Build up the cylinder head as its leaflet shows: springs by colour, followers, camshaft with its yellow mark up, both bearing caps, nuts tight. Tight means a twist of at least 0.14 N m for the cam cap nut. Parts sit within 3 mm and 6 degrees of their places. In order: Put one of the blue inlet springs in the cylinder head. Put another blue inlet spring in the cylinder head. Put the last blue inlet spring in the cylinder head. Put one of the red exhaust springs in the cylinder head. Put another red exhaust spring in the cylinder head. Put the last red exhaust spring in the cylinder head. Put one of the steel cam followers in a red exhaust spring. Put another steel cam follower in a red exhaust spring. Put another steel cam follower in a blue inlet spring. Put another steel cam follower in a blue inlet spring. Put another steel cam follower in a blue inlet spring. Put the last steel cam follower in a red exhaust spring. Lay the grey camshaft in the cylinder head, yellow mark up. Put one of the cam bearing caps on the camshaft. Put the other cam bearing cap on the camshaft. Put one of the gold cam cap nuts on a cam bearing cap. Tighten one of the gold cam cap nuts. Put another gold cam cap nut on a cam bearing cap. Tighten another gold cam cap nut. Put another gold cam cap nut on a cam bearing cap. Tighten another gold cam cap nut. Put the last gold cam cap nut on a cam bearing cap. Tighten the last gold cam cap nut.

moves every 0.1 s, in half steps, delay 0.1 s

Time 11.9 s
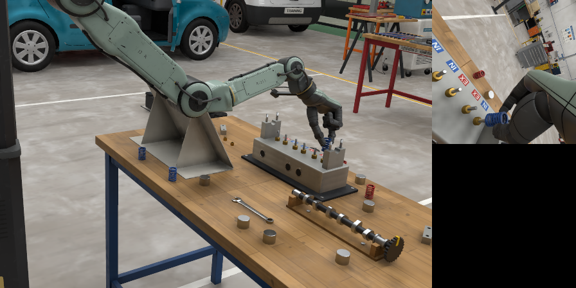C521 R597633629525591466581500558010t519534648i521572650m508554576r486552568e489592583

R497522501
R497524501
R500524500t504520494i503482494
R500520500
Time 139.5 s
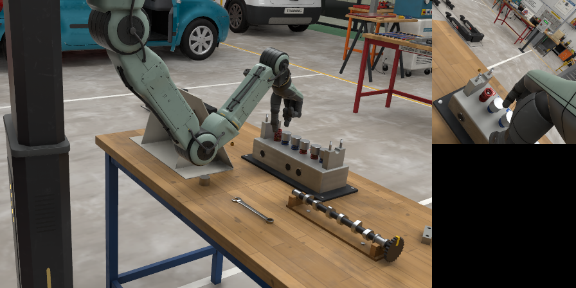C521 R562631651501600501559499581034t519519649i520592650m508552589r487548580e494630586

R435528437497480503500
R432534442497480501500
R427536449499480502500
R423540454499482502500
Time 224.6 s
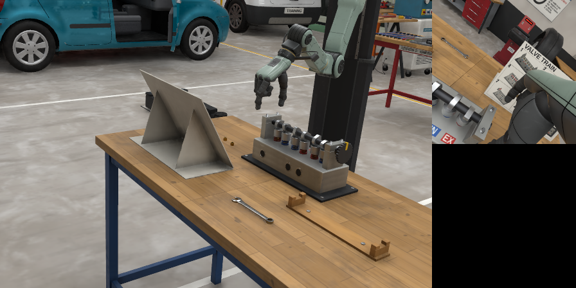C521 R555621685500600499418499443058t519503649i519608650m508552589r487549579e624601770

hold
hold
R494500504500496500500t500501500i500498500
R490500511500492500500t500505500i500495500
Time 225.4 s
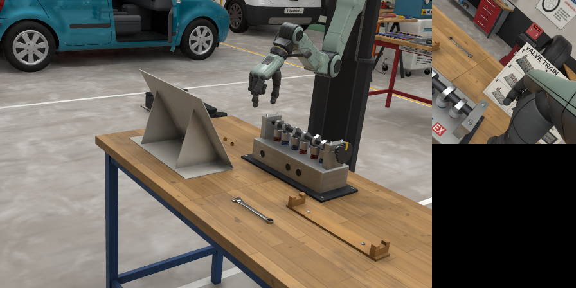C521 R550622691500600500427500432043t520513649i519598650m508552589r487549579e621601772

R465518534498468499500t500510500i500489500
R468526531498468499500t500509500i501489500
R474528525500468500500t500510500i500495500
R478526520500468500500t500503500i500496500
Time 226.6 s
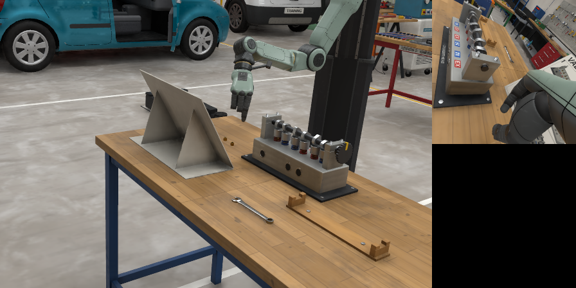C521 R535641704501600500495500400014t520532648i520580650m508552589r487549579e605597779

R482538515500468500500i500501500
R482538515500468500500
R486536514500468500500
R487530512500470500500
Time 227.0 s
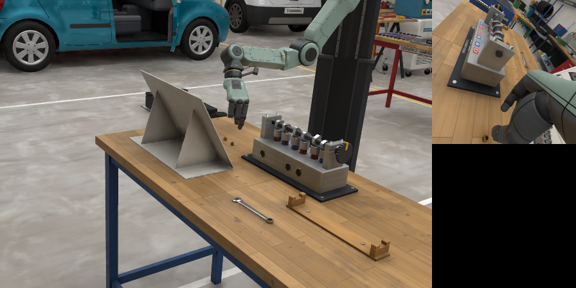C521 R531650707500600500519500402017t520531649i520582650m508552589r487549579e597591778

R490526511500478500500
R491526507500486500500
R493532508500492500500
R495538509
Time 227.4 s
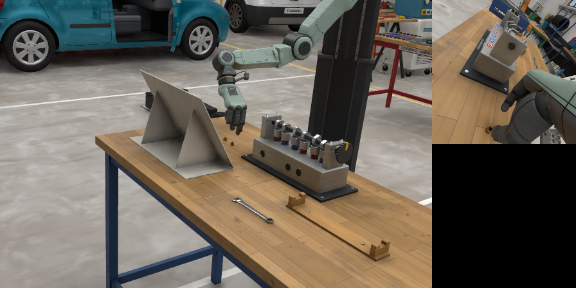C521 R529656709501600500534500406017t520531649i520582650m508552589r487549579e589585776

R496540505
R497540503
R497534501
R497526501
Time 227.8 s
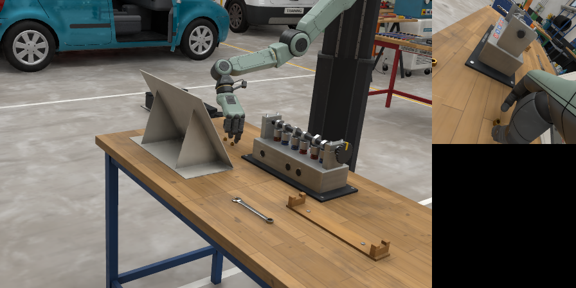C521 R528665711501600500535500406017t520531649i520582650m508552589r487549579e586582774

R500514500
R500502500
hold
hold
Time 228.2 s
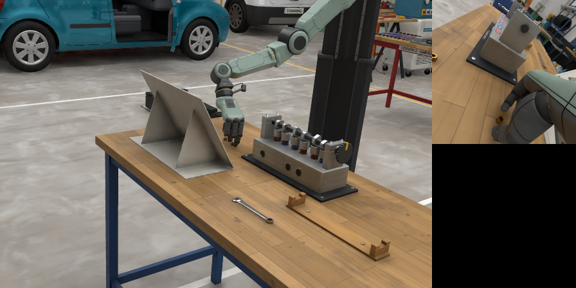C521 R528668711501600500535500406017t520531649i520582650m508552589r487549579e584580774

R498504499t500502500i500499500
R497508497t500505500i500496500
R497506497t500505500
R498506499t500505500i500496500
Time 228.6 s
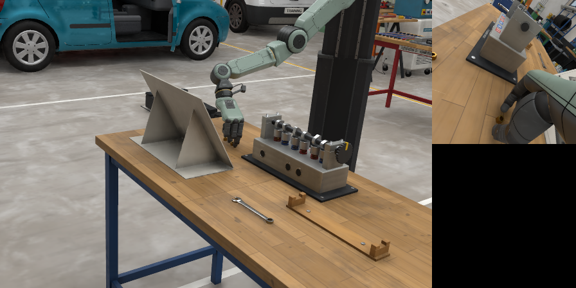C521 R527668710501600500535500406013t520533649i521579650m508552589r487549579e583578773

Rt499505500i500496500
Ri500496500
R502506501t499506500i500495500
Rt500506499i501495500
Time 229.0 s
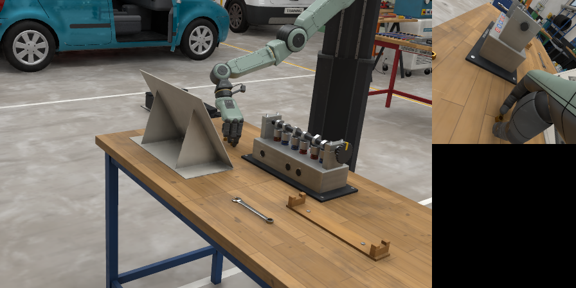C521 R527668710501600500535500406008t520536649i521576650m508552589r487549579e582577773

Rt500507499i501495500
Rt500506499i501494500
Rt500504500i501494500
Rt500502499i501496498
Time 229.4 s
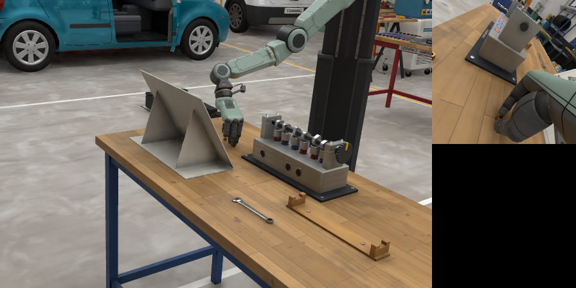C521 R527668710501600500535499406001t520542649i521572651m508552589r487549579e582578773

Rt501508497i502491496m500500497r500500498
Rt501513495i502486494m500500496r500500496
Rt501514495i502486495
Rm500500496r500500497
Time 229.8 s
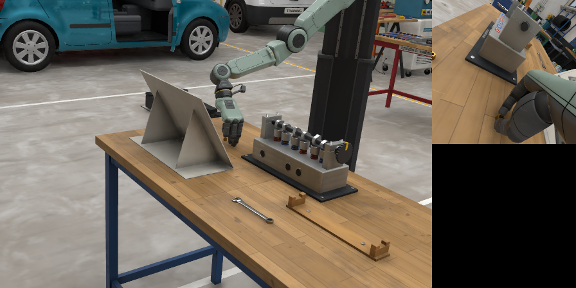C521 R527668710501600500535499406000t520543648i522570650m508553586r487549576e582578773

Rt502513496m500500496r500500497
R501496503m500500496r500500497
R501488503m500500496r500500497
R500482500m500500496r500501497
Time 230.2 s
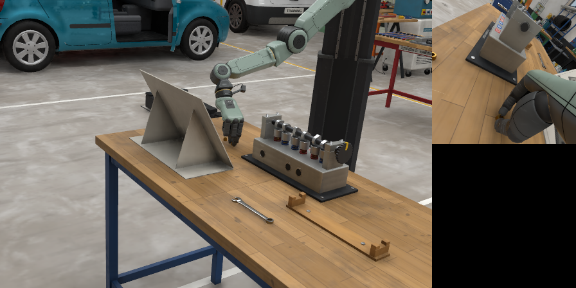C521 R527668710501600500535500406000t519543648i522570650m508553582r487549573e583578773

R503478499502500501500
R501474498m500500497r500501497
R501470496500496500500
R506458494500492500500m500501498r500501498
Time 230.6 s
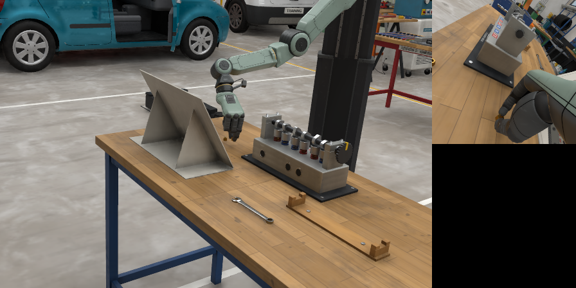C521 R527662710500600501535500406000t519543648i522570650m508553577r487550569e586581774

R510442491500488500500
R513426488500484500500
R517418483500482500500
R525418473501476498500
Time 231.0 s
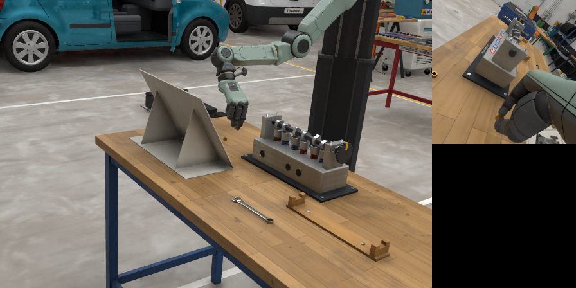C521 R529649708499600500544500410000t519543648i522570650m508554576r487551568e587583774

R530422462501470498500
R536424453501468498500
R539426450501468498500
R542432447501466498500
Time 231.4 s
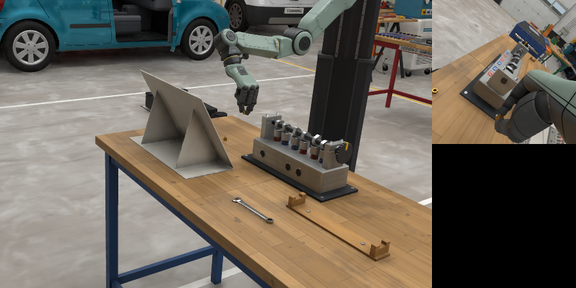C521 R536632699499600500563500422000t519544648i522570650m508554576r487551568e587579768

R545440444501466498500
R549458439501466498500
R550476437501466498500
R544492441500470500500
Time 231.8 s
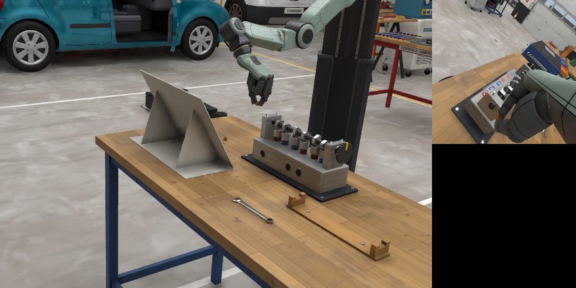C521 R547621687500600500581500441000t519544648i522570650m508554576r487551568e586571756

R536500453500478500500
R523510472500486500500
R512514485500492500500t503513496i502487496r499501499
R504518495
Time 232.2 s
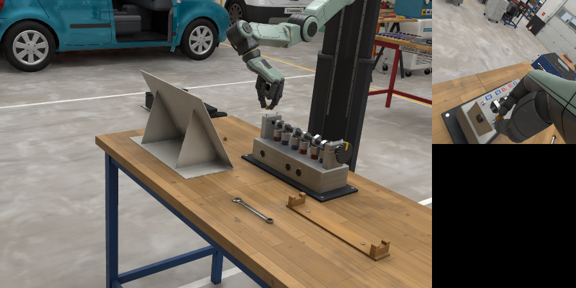C521 R553622678499600501589501454000t519543648i522570650m508554576r487551568e587562747

R498518499
R497512501
R500504500
hold
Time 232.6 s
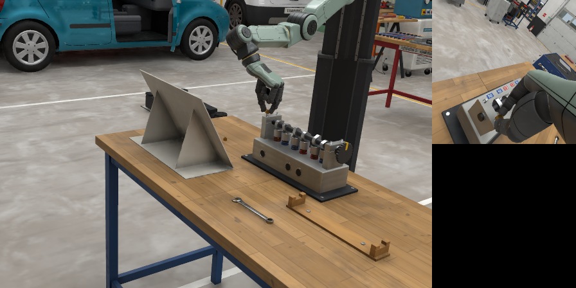C521 R553625677500600501589501455000t520544648i522570650m508554576r486552567e586561746

hold
hold
R501500498
hold
R500502500
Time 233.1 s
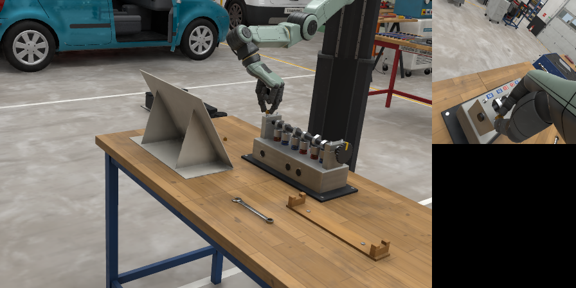C521 R553625677500600501589501454000t520544648i522570650m508554576r486552567e586561746

R500504500
R500506500
R500504500
R500504500
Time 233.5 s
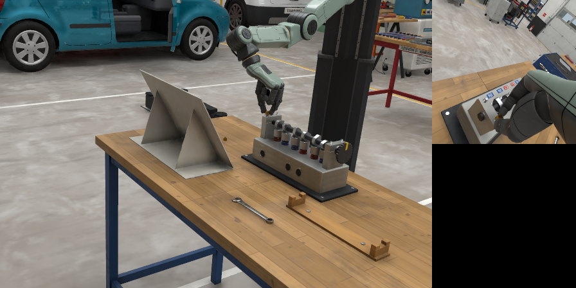C521 R553626677500600501589501455000t520544648i522570650m508554576r486552567e586561746

hold
hold
R502500501
hold
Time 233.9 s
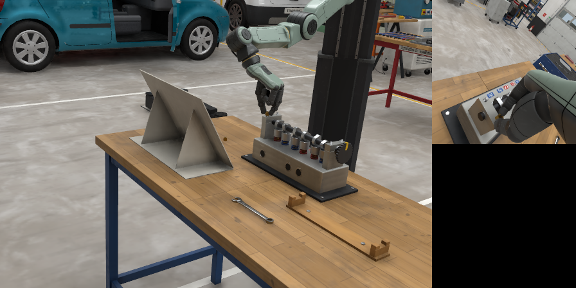C521 R553626677500600501589501454000t520543648i522570650m508554576r486552567e586560746

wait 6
R502502501
R502504501
hold
R502506501
hold
hold
R502506501500508500500t503517494i503485494
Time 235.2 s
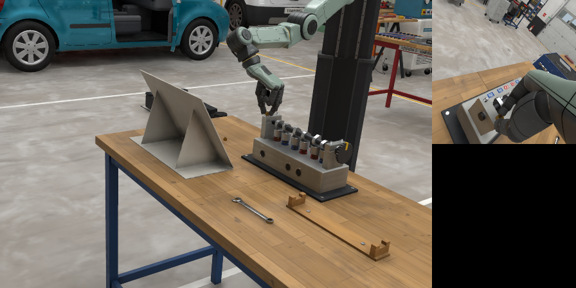C521 R554626677499600500589501454000t520543648i522570650m508554576r486552567e586561746

R502506501500516500500t503520493i503481493
R502504501500524500500t503521492
R502504501500532500500i503481493
R500504500500536500500
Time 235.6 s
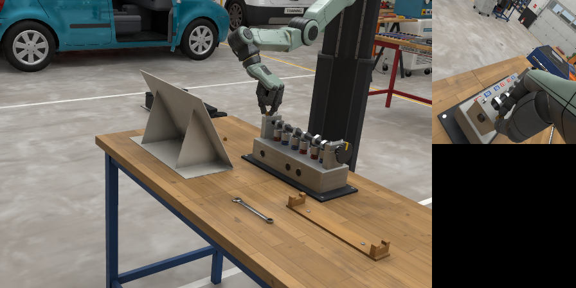C521 R553626677499600501582501442000t520543648i522569650m508554576r486552567e588566749

R500504500500538500500
R500504500500538500500
R500504500500538500500
R502504501500538500500
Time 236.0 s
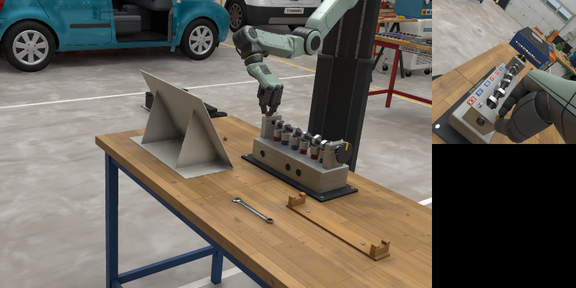C521 R553626677500600501562501422000t519544648i522569650m508554576r486552567e593576755

R502504501500538500500
R500504500500538500500
R500504500500538500500
R500504500499538502500
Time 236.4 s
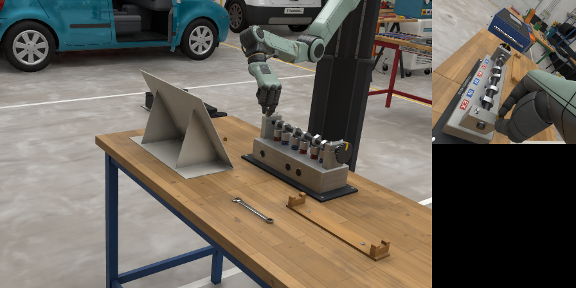C521 R553626678500600501538501407000t519544648i522569650m508554576r486552567e599584760

R500504500499538502500
R500504500500538500500
R501504498500538500500
R501504498500538500500
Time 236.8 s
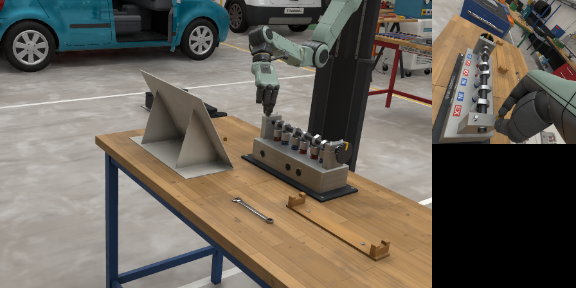C521 R553626678500600501510501400000t519544648i522569650m508554576r486552567e605590764

R501504498500538500500
R500504500500538500500t505521492
R500504500499538502500
R501502498499538502500
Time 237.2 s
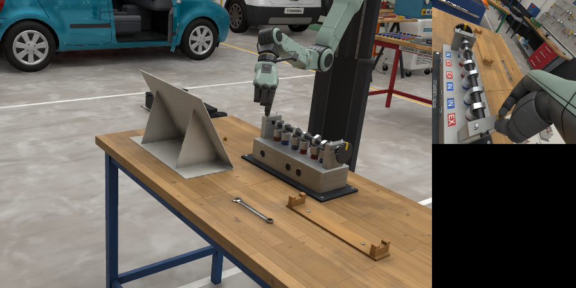C521 R553626678501600500481500402000t520544648i522569650m508554576r486552567e610594767

R503502499502538501500
R501502498502538501500
R501504498500538500500
R503504499500538500500
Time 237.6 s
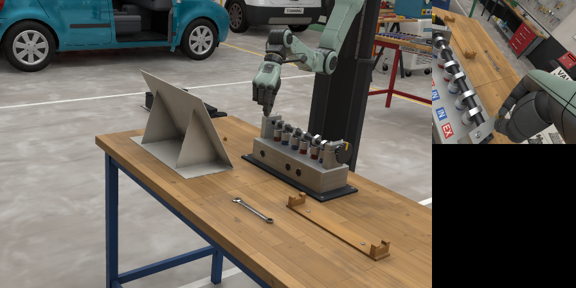C521 R553626678501600500454501411000t520543648i522569650m508554576r486552567e616597768

R503504499500538500500
R501504498499538502500
R503504499502538501500
R503502499502538501500
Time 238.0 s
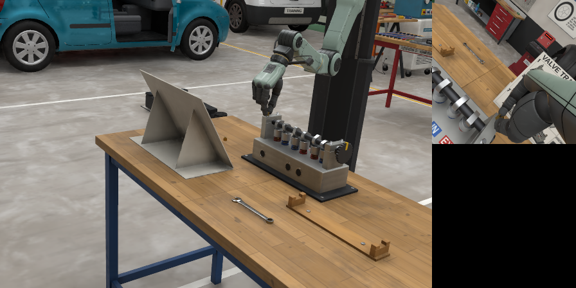C521 R553626679501600500431500428000t520544648i522569650m508554576r486552567e620598768

R501504498502538501500
R501504498500540500500
R503502499500538500500
R501504498502538501500
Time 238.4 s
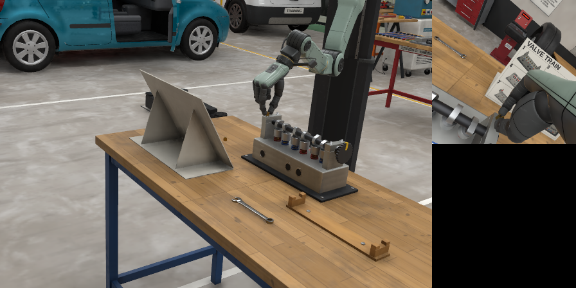C521 R553626679501600499413500451000t520544648i522570650m508554576r486552567e622598765

R501504498502538501500
R501502498500538500500
R501502498500538500500
R499502497502538501500
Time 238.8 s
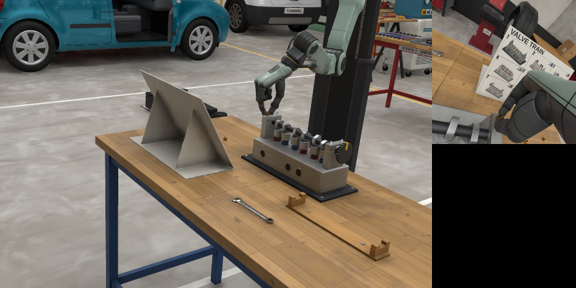C521 R554626679500600499403500478000t520544648i522570650m508554576r486552567e623596761

R499502497502538501500
R501502498500538500500
R501502498500538500500
R499502497501538498500
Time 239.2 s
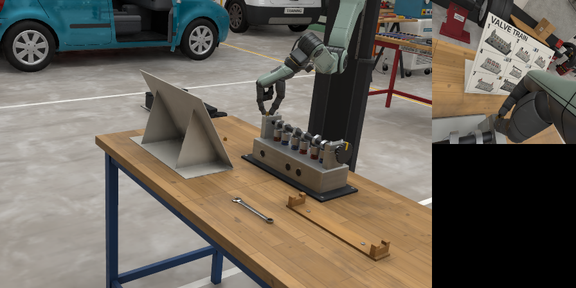C521 R554626679500600499400500506000t520544648i522570650m508554576r486552567e623593755

R499502497501538498500
R501502498502536501500
R501504498502534501500
R499502497500528500500
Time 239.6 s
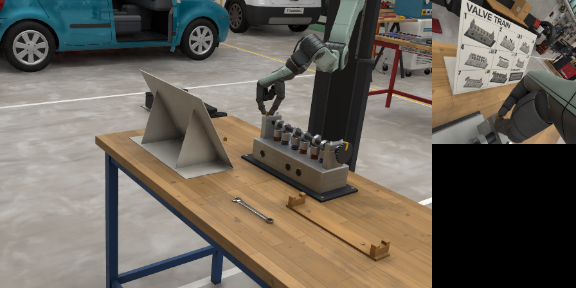C521 R554626679500600500406500533000t520544648i522570650m508554576r486552567e621588749

R499502497500522500500
hold
R499502497501504498500
hold
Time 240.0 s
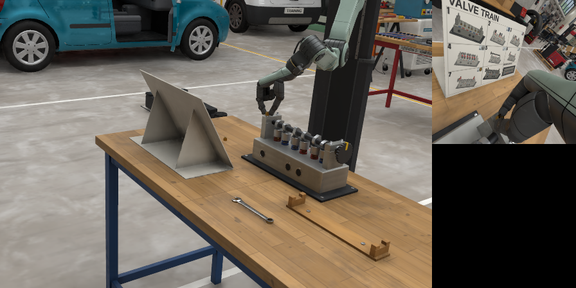C521 R554626679500600500411500545000t520544648i522570650m508554576r486552567e620585745

hold
Rt502511497i501490497
Rt500501500i500500501
Rt500499500i500501500
hold
Rt500499500i500500499
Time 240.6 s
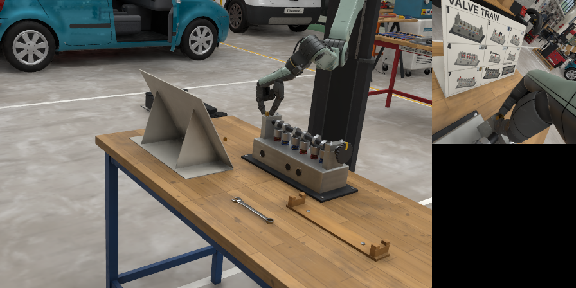C521 R554626679500600500411500545001t520542648i521572651m508554576r486552567e620584744

Rt501499500i500501500
Rt501495500i500505500m500500501r500500501
R500500500t500492500i499507500m500501504r500498506
Rm500500506
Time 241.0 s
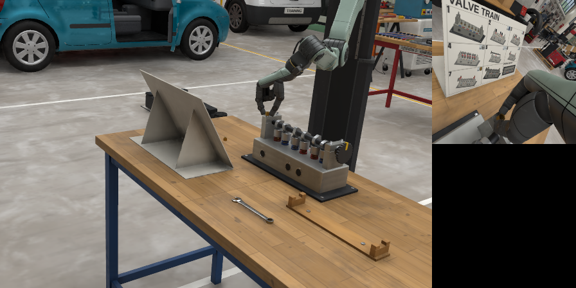C521 R554627679500600500411500545004t520540648i521573650m508554576r486552567e620584744

Ri499502500m500499509r500499506
Rr501499506
Rm500500503r501499506
Rm500500503
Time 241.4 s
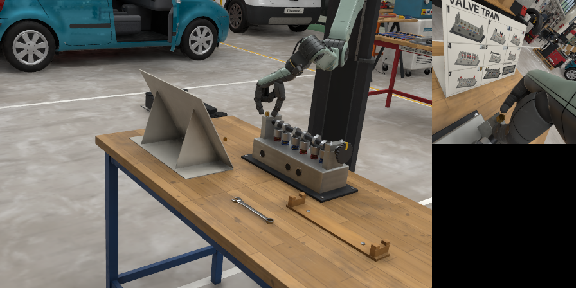C521 R554627679500600500411501545013t520534648i520579650m508553585r486549575e620584744

hold
Rr500500501
Rm500500502
hold
R500500500500492500500
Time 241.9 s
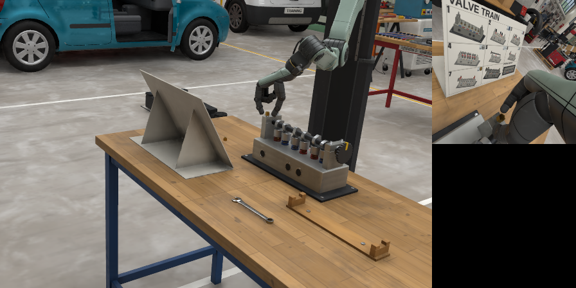C521 R554627679500600500411501545013t520533648i520579650m508553589r487549579e620584744

R502500501500480500500
R501500503500464500500
R499500502500448500500
R497498501498436499500
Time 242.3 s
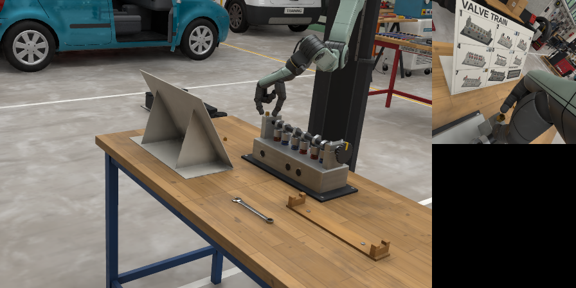C521 R554627679501600500405501531013t520533648i520578650m508553590r487549580e621588748

R500498500498428499500
R500500500497426501500
R500500500497426501500
R500500500500426500500
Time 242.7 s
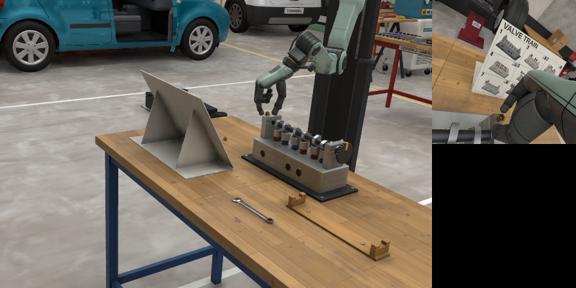C521 R554627679501600500402501479013t520533648i520578650m508553590r487549580e623596759

R498500499500428500500
R498502499498430499500
R498500499499432497500
R500500500499432497500
